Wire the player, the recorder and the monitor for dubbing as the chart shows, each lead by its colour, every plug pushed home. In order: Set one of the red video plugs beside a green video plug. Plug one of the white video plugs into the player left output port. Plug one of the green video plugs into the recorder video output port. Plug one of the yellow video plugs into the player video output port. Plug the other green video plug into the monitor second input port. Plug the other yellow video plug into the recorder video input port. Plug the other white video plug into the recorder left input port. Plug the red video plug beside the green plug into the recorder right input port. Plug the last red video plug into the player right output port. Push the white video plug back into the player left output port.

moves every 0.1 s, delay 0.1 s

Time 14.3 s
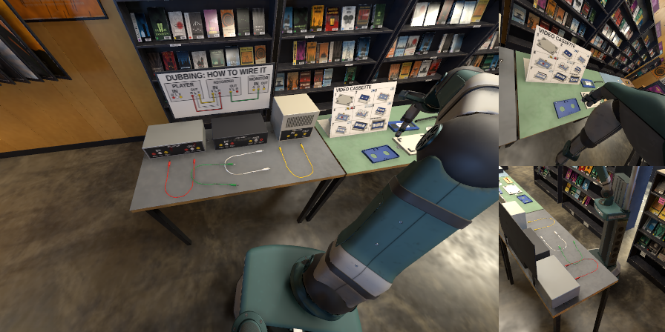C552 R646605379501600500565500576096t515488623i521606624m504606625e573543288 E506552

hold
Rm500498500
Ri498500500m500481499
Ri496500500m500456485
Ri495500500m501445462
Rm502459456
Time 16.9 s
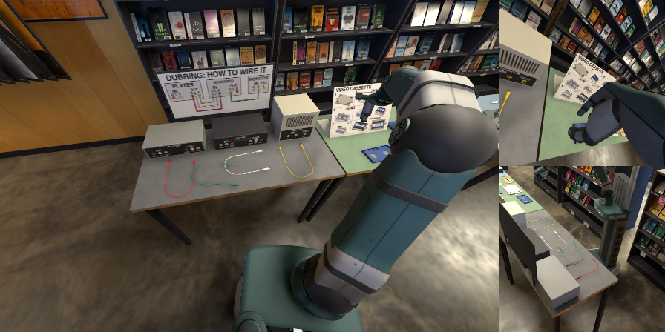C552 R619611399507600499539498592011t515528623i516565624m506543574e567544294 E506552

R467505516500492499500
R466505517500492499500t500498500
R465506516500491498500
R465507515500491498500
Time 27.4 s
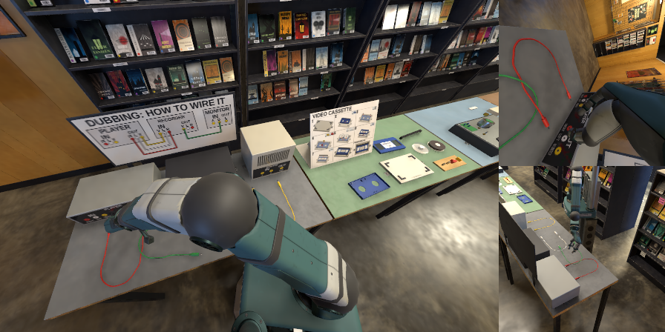C552 R390658309483585550405500468018t515524624i515569625m506544575e492557275 E506552

R495525506498502499500
R493527507498503499500
R491530508498503500500
R491530508498502500500
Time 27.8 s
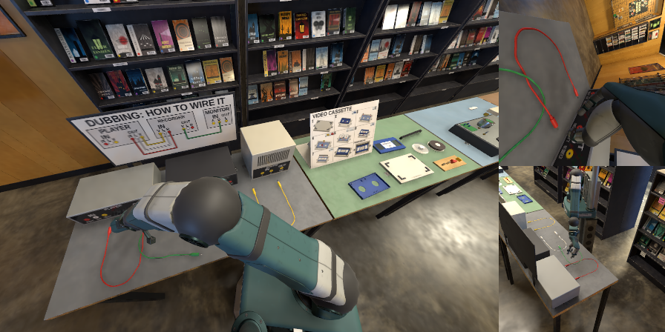C552 R388668311485586549405500470018t515524624i515569625m506544575e486563277 E506552

R493527507499502500500
R494522505499502500500
R496518504
R497514503499501500500
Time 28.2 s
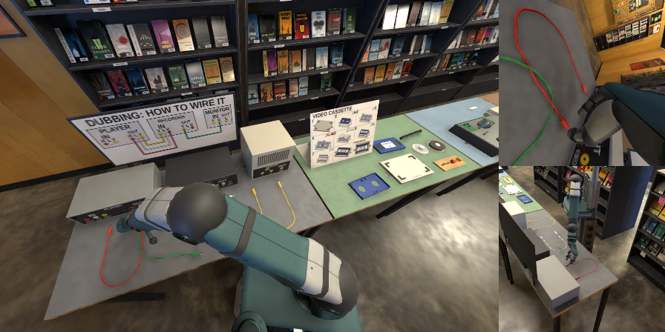C552 R384680314487587547404500473018t515524624i515569625m506544575e480571280 E506552

R498508502
hold
hold
hold
hold
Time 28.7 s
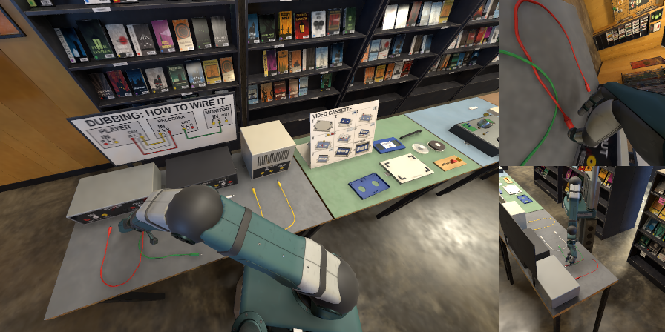C552 R384683315487587547403500474018t515524624i515569625m506544575e478574281 E506552

R500501501t501505500i500496500
R500502501500500501500t501510498i501490498m500500499
R500504502t500504500i500496500m500500499
R499506502500500501500t501511498i502489497m500500499
R498507503t499498501i499503501m500500501
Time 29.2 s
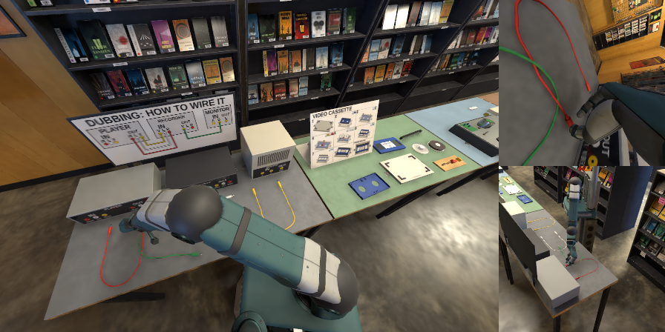C552 R383684315487587547403499475008t515530624i516563625m506543574e478575281 E506552

R498507503501500501500t500497501m500500501
R499507503
R500506502500500501500
R500505502500500501500t500499500
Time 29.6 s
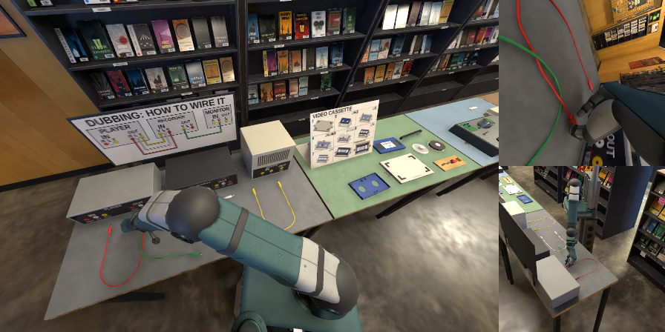C552 R383687316486587548403499475010t515529624i515565625m506544575e477577282 E506552

R500504501
R500503501
hold
hold
hold
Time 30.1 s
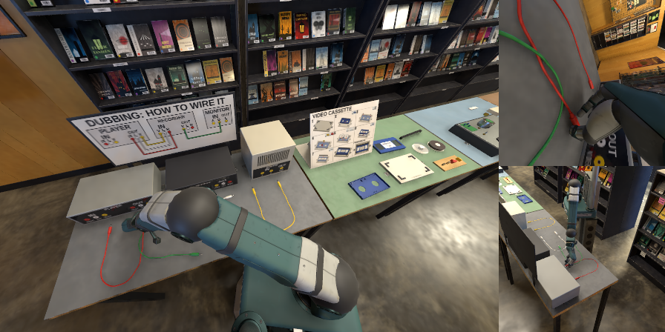C552 R382688317486586548403498475010t515529624i515565626m506544575e476578282 E506552

R500500499t501499501
R502498499
R503498497t501498501
R505498497
R503499497t500500499
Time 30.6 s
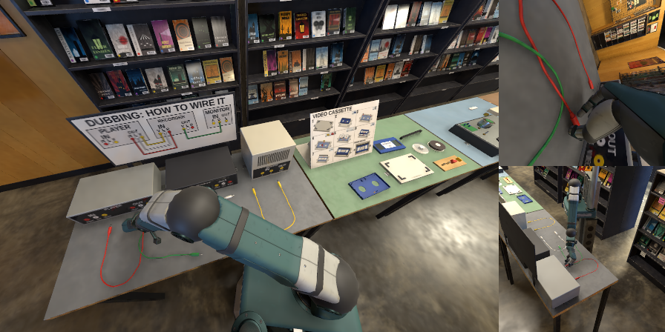C552 R383687316486586548403498475011t515528625i515565626m506544575e477578282 E506552

hold
hold
hold
Rt500504500i501495500
hold
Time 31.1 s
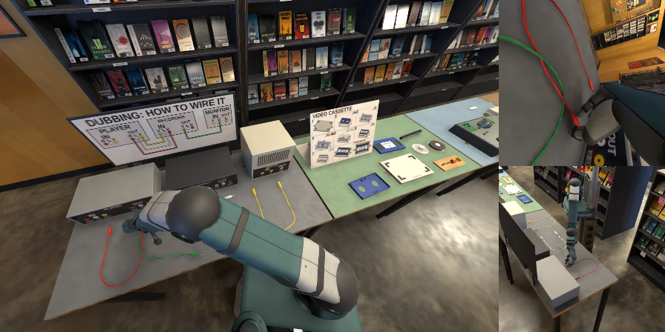C552 R384687316485586548403498475011t515528624i515565626m506544575e477577282 E506552

Ri501494500
Rt500503501i500494500
Rt500503500i500495500
Rt499504500i500494500
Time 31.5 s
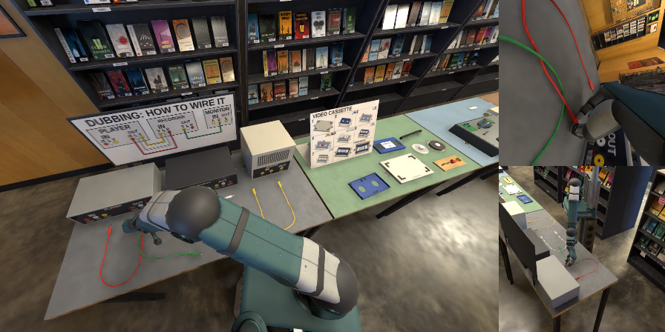C552 R384687316485586548403498475003t516533625i516558626m506544575e477577282 E506552

Rt500505500
Rt500505499i501494498m500500499
Rt501511496i502488495m500500497
Rt502518493i503481491
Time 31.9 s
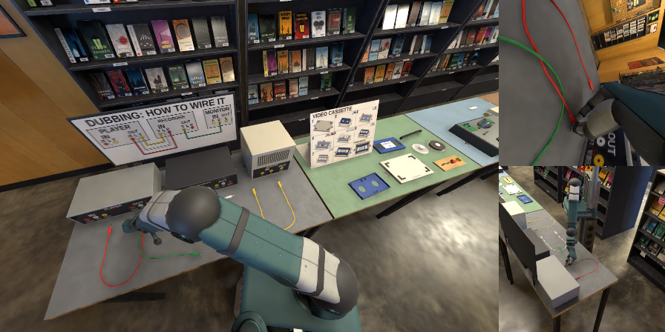C552 R384687316485586548403498475000t515534625i516555626m506544574e477577282 E506552

Rt502519493m500500497
Rt502520493i503482492m500500497
Rt503517494i503485494m500500497
R501504500t502507498i500493498m500500497
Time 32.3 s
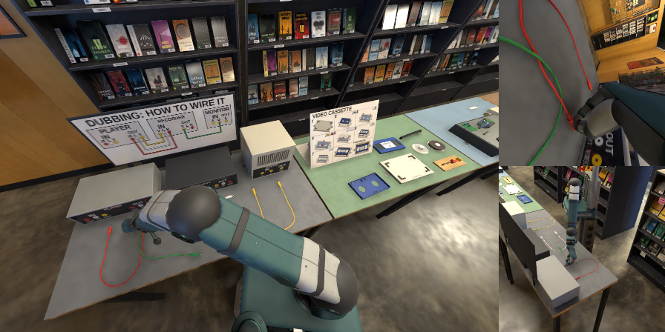C552 R383686316485586548403497475000t514541623i519549624m506544570e477577282 E506552

Rt502501500i497498500m500500497
R501504500500500500500
R501503500t502500500i499502499m500500502
R502500500t501500500i501502500
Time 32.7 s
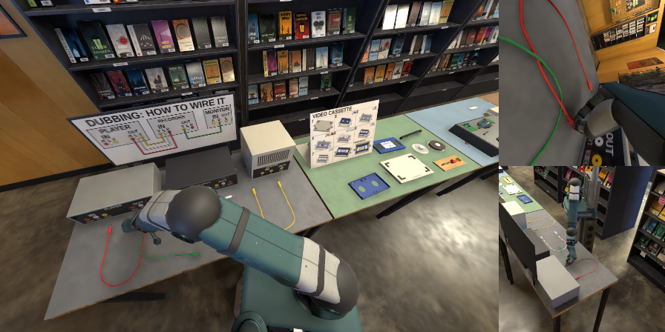C552 R384686316485586548403497475000t513540623i517550625m506544567e477576282 E506552

R502497499t501498500i500504500
R502493499t501489501i499512501m500500503
R501491498t501486501i498518500m500500503
R501491498t501488501i498514501m500500503
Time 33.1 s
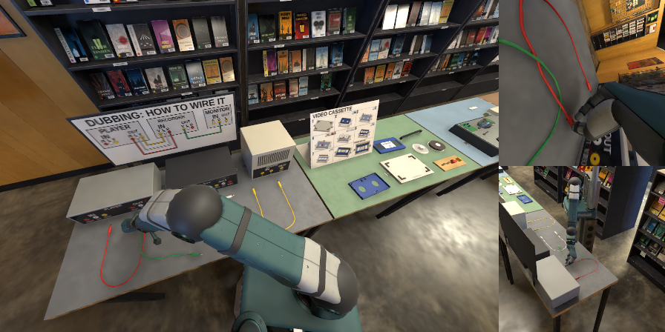C552 R384684315485586548403497475002t514534624i517558625m506544571e478575281 E506552

R500493499t501493500m500500502
Rm500500502
R500499500
hold
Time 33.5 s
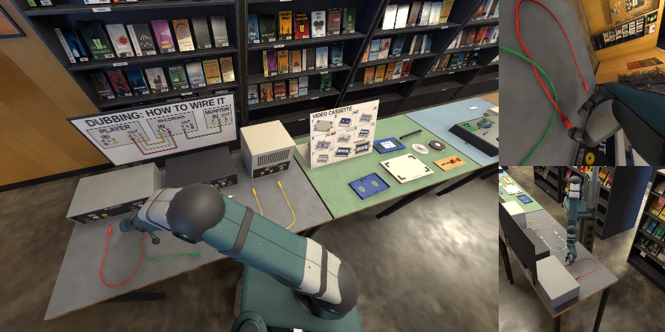C552 R384682315485586548403497474017t515525624i516569626m506543574e479573281 E506552

hold
Rt500498501i499502500
Rt500492502i499510501
Rt500480502i499522501
Rt500471499i500527499
Rt501472497i501525497
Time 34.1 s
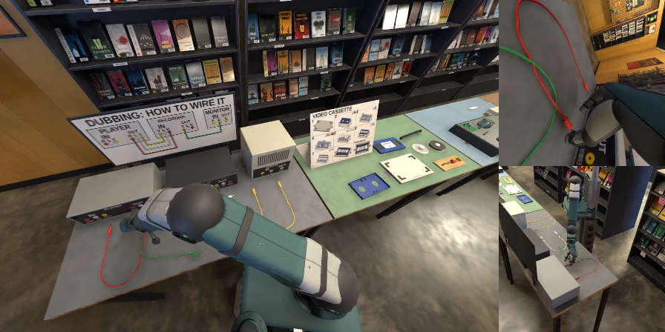C552 R384682315485586548403497474031t515516626i515580627m506544574e479573281 E506552

hold
hold
Rt500497499
hold
hold
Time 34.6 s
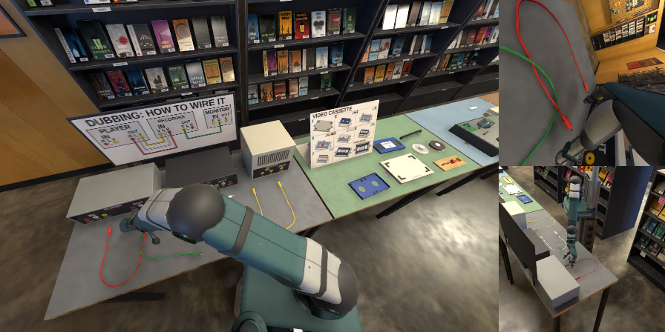C552 R384682315485586548403497474071t516488623i515605624m506544574e479573281 E506552

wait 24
Rt500515502i500490502
Rt500517499i500489501
Rt500516497i500487500
Rt500511490i500489492
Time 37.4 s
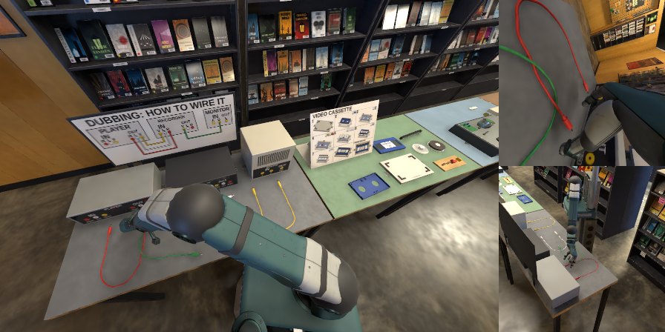C552 R384682315485586548403497474052t516502624i516595626m506544574e479573281 E506552

Rt500512484i499487485
Rt500511487i500489484
Rt501512492i501490490
Rt501510497i502490496
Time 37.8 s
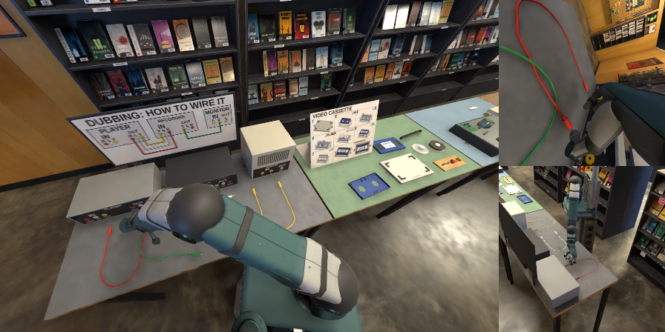C552 R384682315485586548403497474029t516517608i516578610m506544574e479573281 E506552

Rt501505499i502491499
Ri501495500
Rt500499500i500496500
hold
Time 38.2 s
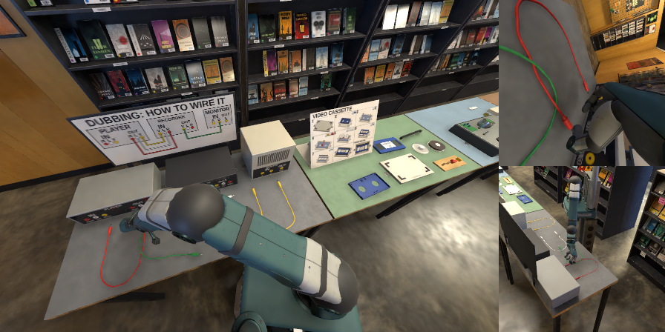C552 R384682315485586548403497474017t517524607i517568608m506544574e479573281 E506552

Rt500503500
Rt500504500
Rt500502499i500497499
Rt500502500i500499500
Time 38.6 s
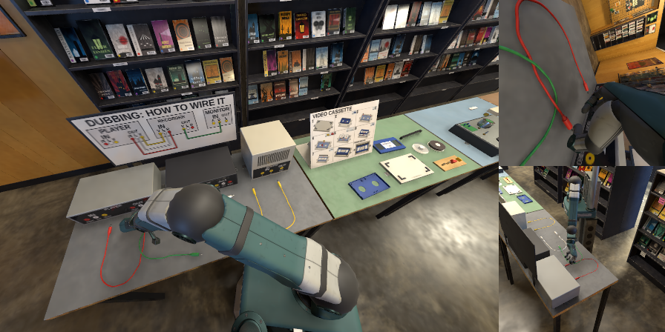C552 R384682315485586548403497474014t517526607i517566608m506544574e479573281 E506552

Rt500502499i500497499m500500499
Rt501501500i500501500m500500501
hold
Rm500500501
hold
R500501500
R500503501501499500500
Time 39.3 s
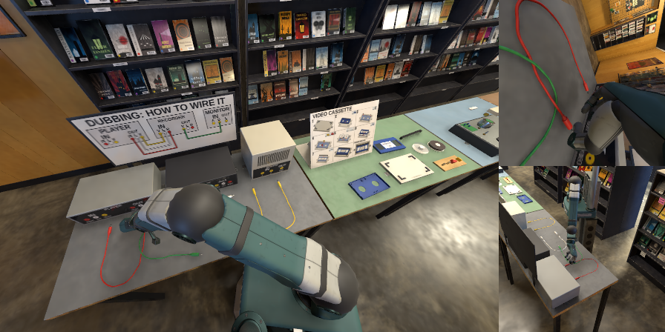C552 R384682315485586548403497474012t518527606i518566607m506543575e479573281 E506552

R500505501
R500507503502498500500
R500509503503498499500
R500511504503498499500
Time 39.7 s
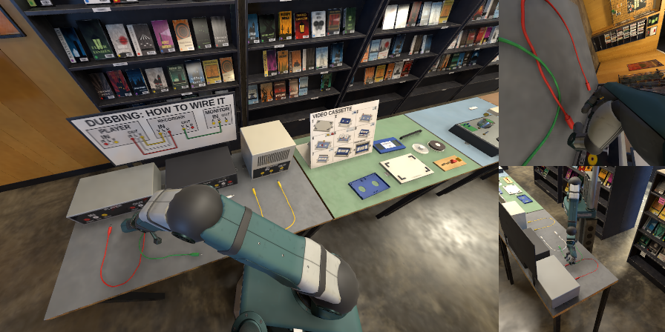C552 R384685316484585550404498473012t518527606i518566607m506543575e478575281 E506552

R499511504503498500500
R500511503503498500500
R500509503503498500500
R500507502502498500500
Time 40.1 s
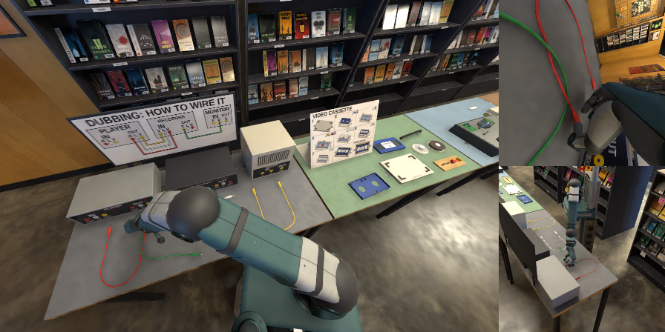C552 R384689317483583553405500470012t518527606i518566607m506543575e476578282 E506552

R500505502502499500500
hold
hold
hold
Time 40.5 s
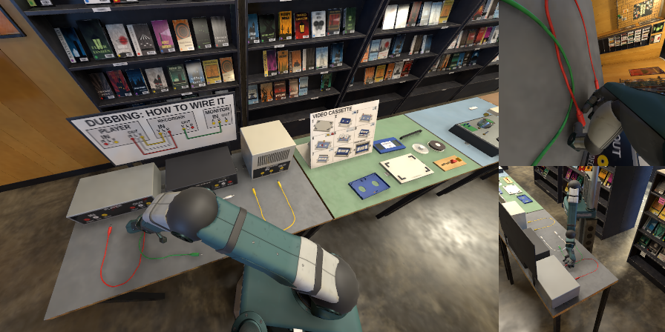C552 R384691318482582554405501468012t518527606i518566607m506543575e476580283 E506552

hold
Rt500505500i501496500
hold
Ri500495500
Ri500495500
Rt500501500i500495500
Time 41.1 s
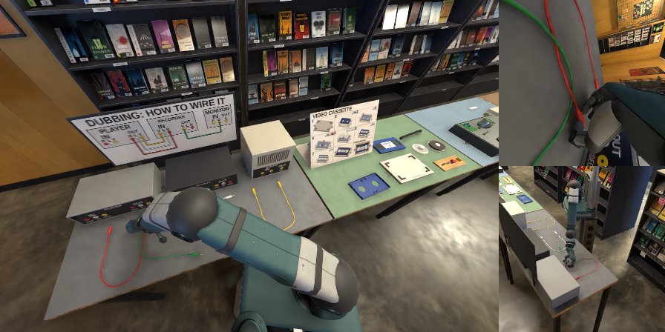C552 R384691318483582554405501468006t518532606i518562608m506543575e476580283 E506552

Rt500502500i501495500
Rt500503500i501495500
Rt500503500i500498500
Rt500500499i500499499m500500499
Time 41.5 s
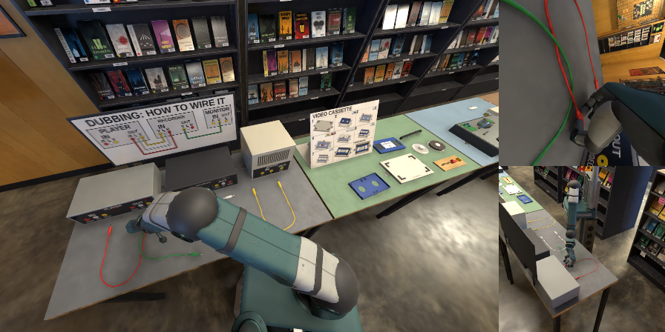C552 R384691318482582554405501468001t518534607i519557608m506543575e476580283 E506552

Rt500502498i500497498m500500497
hold
Rt501503498i501496498m500500497
Rm500500497
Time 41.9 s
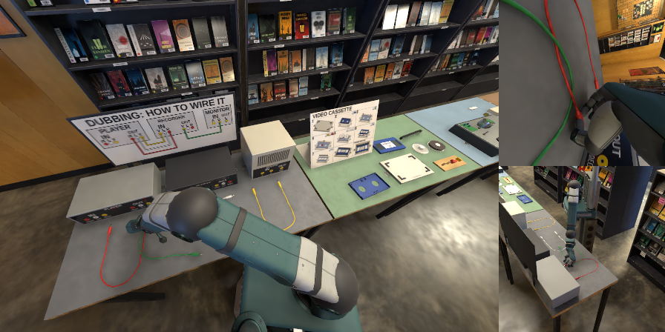C552 R384691318483582554405501468001t518534606i519557608m506544573e476580283 E506552

Rm500500497
Rt500503499m500500497
hold
R500498500m500500497
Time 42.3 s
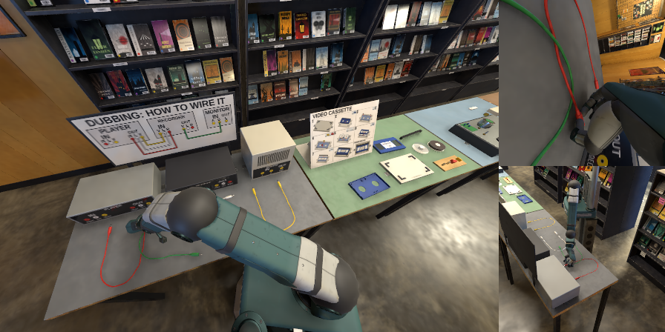C552 R384691318482582554405501468001t518534606i519557608m507544569e476580283 E506552

R500494500
R500491499500500500500
R501490499m500501498
R501491498
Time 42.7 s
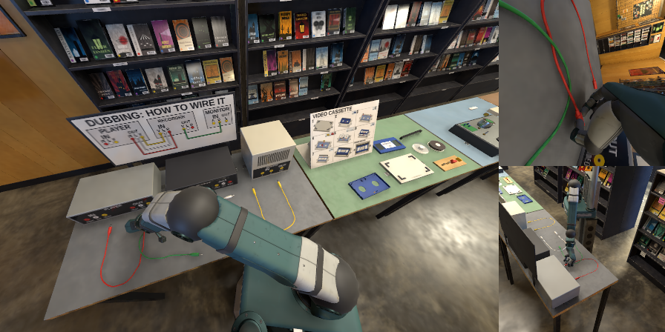C552 R384689318482582554405501468001t518534606i519557608m507544566e476578283 E506552

R502491497
R503490496
R505490495
R504493497
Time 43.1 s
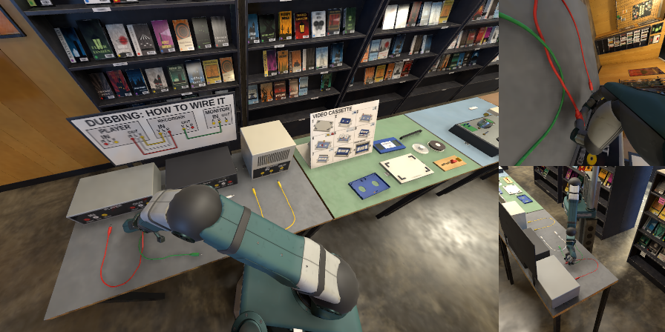C552 R385685317482582554405500468002t518534606i519557608m507545564e478575282 E506552

R502497499500500500500
hold
R500500500
hold
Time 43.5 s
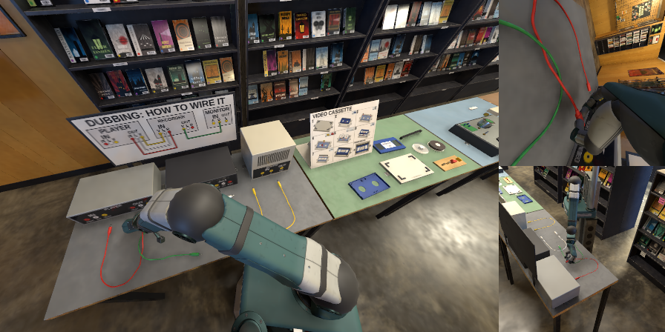C552 R386683316482582554405500468002t518534606i519557608m507545564e479574281 E506552

hold
R502499500498502499500
R504499500496503498500
R506499500495504498500
R506499500494505498500
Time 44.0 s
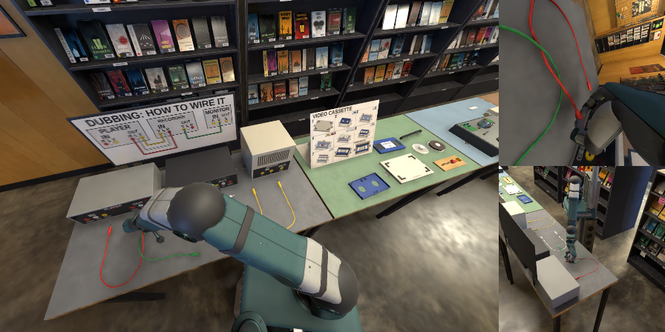C552 R387683316485585551404501471002t518534606i519556608m507545564e479573281 E506552

R506499500494505497500
R507498500494506497500
R508499500493507497500
R509499500492508496500
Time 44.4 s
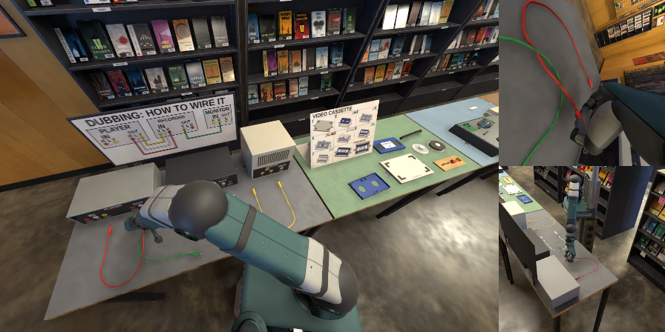C552 R390683316492589545402502478002t518534606i519556608m507545564e480572281 E506552

R511499500491509495500
R513499499491509495500
R514499498491510494500
R514499498490511494500t500502499i500498500
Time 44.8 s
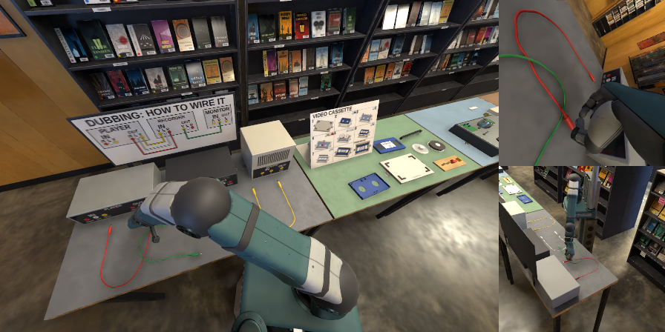C552 R395683315503594534401507490000t518536605i519553606m507545564e482570282 E506552

R515499497490511493500
R517499496490511493500t500503501i500498501m500499510
R518499495491511492500i500499501
R519500495491511491500t499503501i500499501
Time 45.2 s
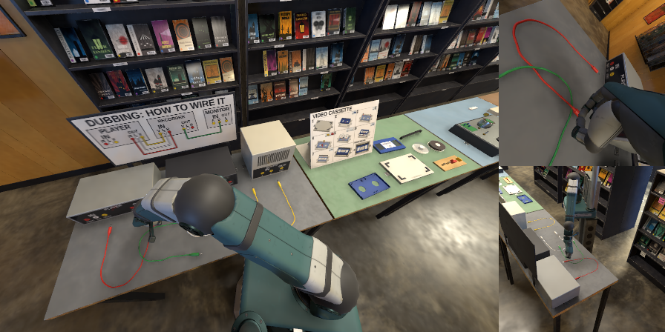C552 R402683313516597519401516504000t518538606i519552607m507543569e483568282 E506552

R514500496493509493500t499504500
Rt500500499
Rt500502499i500497499m500500499
Rm500500497
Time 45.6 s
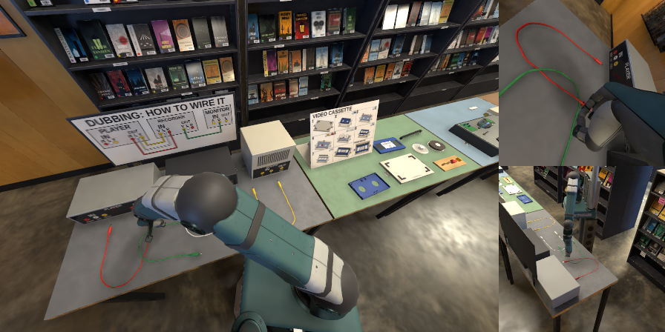C552 R406683311525596509404524512000t517539606i519552608m507544574e484567283 E506552

R500500500500500501500t500501500i500499499m500500498
R498500501500501502500t500496501i499505500
R496500502500503503500t500489500i498513500m499500502
R494501503500503503500t500487500i498515500
R493502504500504504500
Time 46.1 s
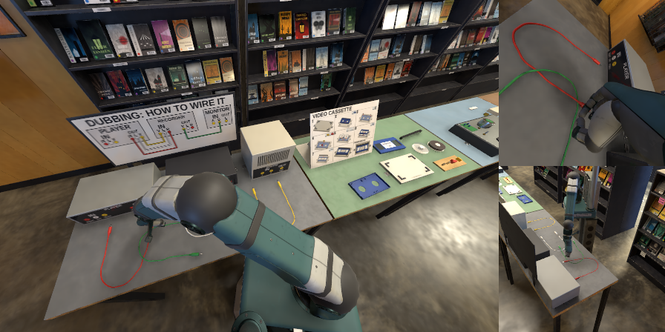C552 R405683312523597509403521514000t517536607i518557608m506544572e484567283 E506552

R492502504500505506500m500500501
R491502504500505507500
R490502505500505507500
R490501505500505507500
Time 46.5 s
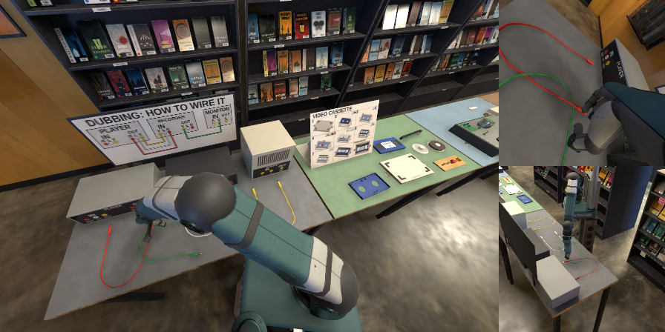C552 R402684313516598507403514520014t517526606i517567608m506543574e483568283 E506552

R490501505499505507500
R491502504499505506500
R492502504499504506500
R494501503500503505500
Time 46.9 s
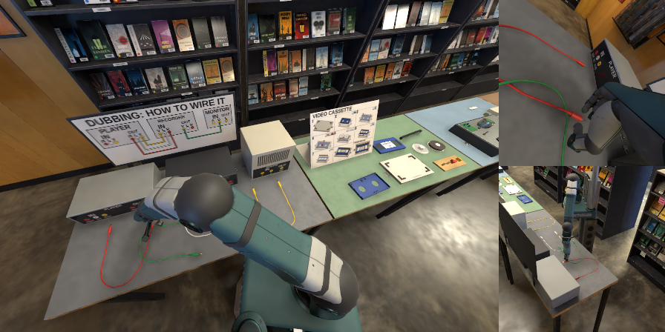C552 R397684315508600506404506527014t517526606i517568608m506543574e482570284 E506552

R495501502500503504500
R497501501499502503500
R498501501
hold
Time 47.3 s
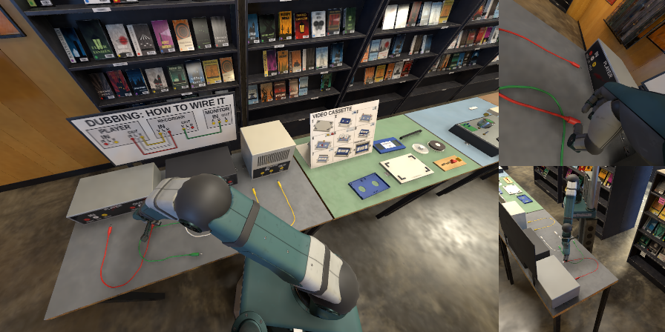C552 R395685316502600505405501531014t517526606i517568608m506543574e482571285 E506552

R500500500500500500500
hold
R501501500
R501503500
R500505500501499500500
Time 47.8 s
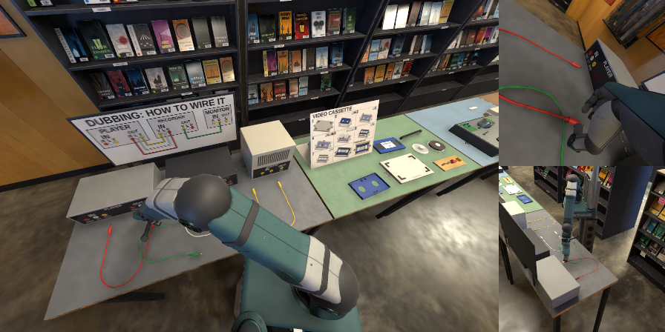C552 R395685316502600505405500531014t517526606i517568608m506543574e482571285 E506552

R499507500
R500508499501499500500
R500509499501499500500
R501509499501499500500
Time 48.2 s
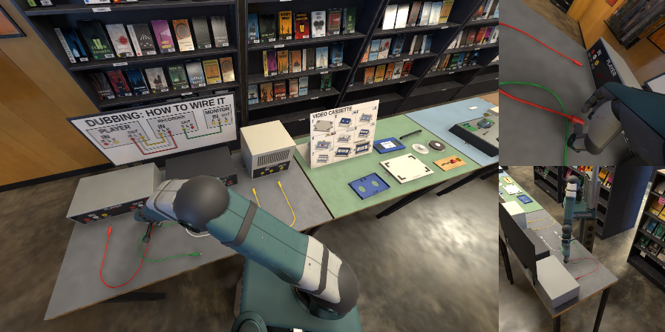C552 R395688316502600505405500530014t517526606i517568608m506543574e481573285 E506552

R501507500501499500500
R501504500
R500502500
hold
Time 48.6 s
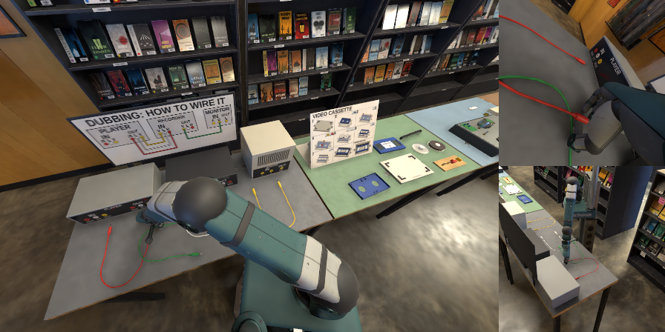C552 R395691316502600507404500528014t517526606i517568608m506543574e480575285 E506552

hold
hold
Rt500505500i501495500
hold
Ri500495500
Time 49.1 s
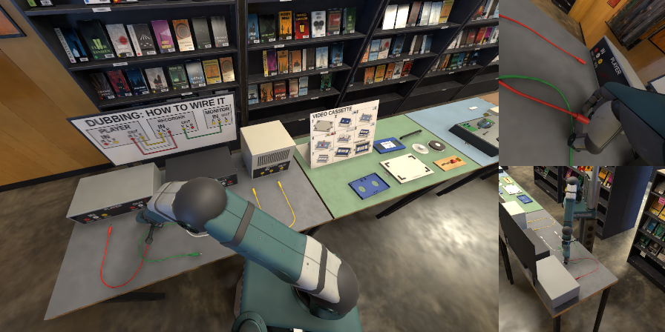C552 R395691316502600507404500528011t517528607i518565608m506543574e479575285 E506552

Rt500502500i500495500
Ri500495500
Rt500502500i501494500
Rt500503500i501494500
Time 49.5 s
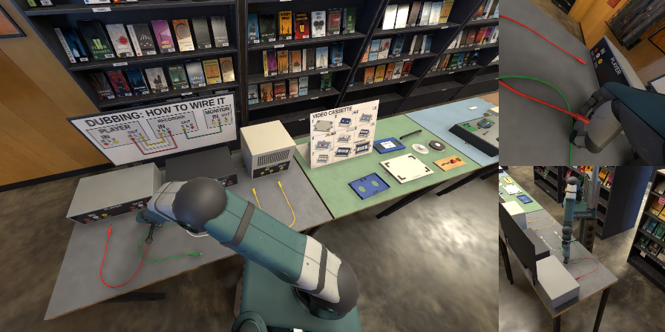C552 R395691316502600507404500528005t517532607i518559608m506543574e479575285 E506552

Rt500504500i501494500
Rt500499499i500499499
Rt501501498i501497497m500500498
Rt501502498m500500497
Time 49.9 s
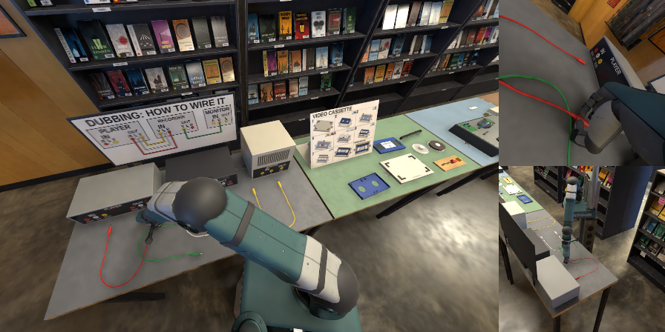C552 R395691316502600507404500528002t517533606i519556609m506543574e479575285 E506552

Rt500504499i500497498m500500497
Rt500503499i500496498m500500497
Rm500500497
Rm500500497
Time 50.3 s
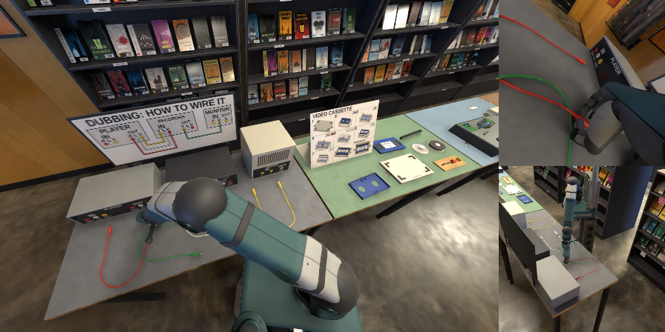C552 R395691316502600507404500528001t518534606i519556608m506544570e479575285 E506552

Rm500500497
hold
Rm500500497
hold
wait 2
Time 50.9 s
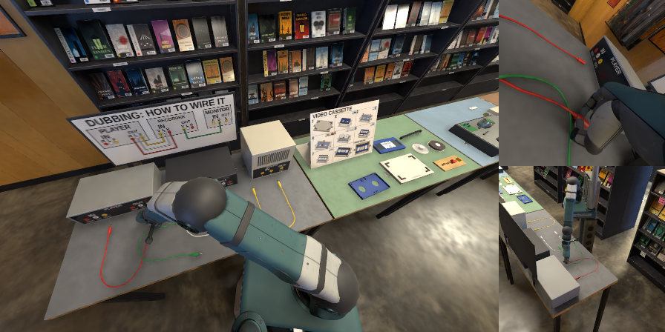C552 R395691316502600507404500528001t518534606i518556608m506544565e479575285 E506552

R500501500
hold
R501501500
R501501500
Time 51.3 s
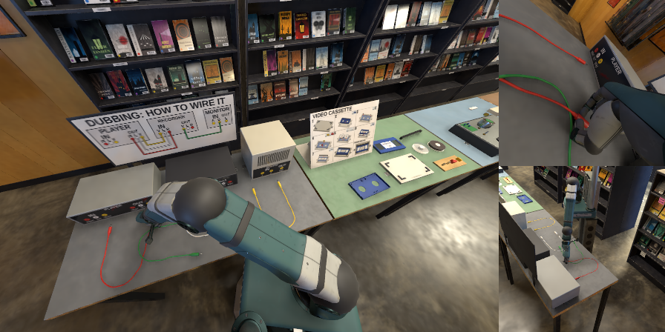C552 R395691316502600507404500528001t518534606i518556608m506544565e479575285 E506552

hold
hold
R500499501
R500497501
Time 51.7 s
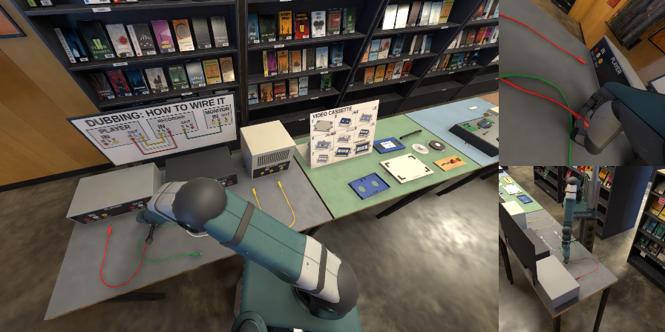C552 R395692316502600507404500528001t518534606i519556608m506544565e479575285 E506552

R500494501
R500492500
R501490500
R503490500
